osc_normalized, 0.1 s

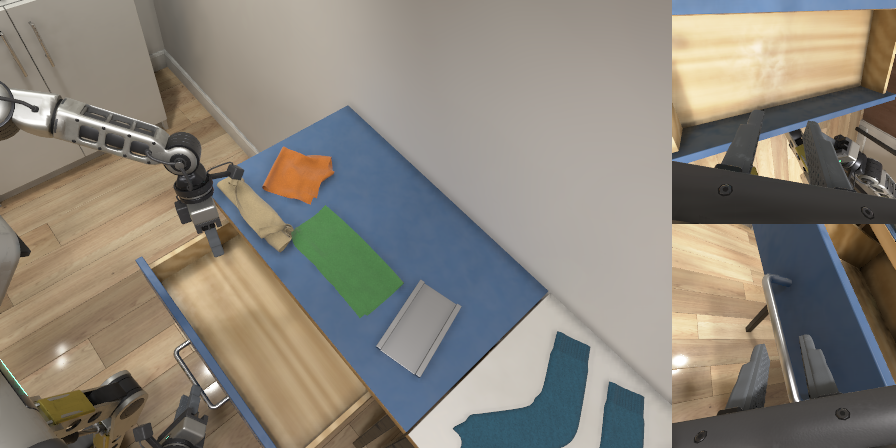R 260 -83 727, 63 60 -49, 70 -16 70, 30. L 477 60 943, -11 -40 -91, -38 -83 41, 39. Base. Camera 246 -361 1789, 45 28 -85, 67 -73 11

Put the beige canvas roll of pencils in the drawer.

[-0.008, -0.015, 0.042, 0.061, 0.074, -0.027, 0.46, 0.000, 0.010, 0.001, 0.012, -0.012, -0.050, 0.30, 0.000, 0.000, 0.000]
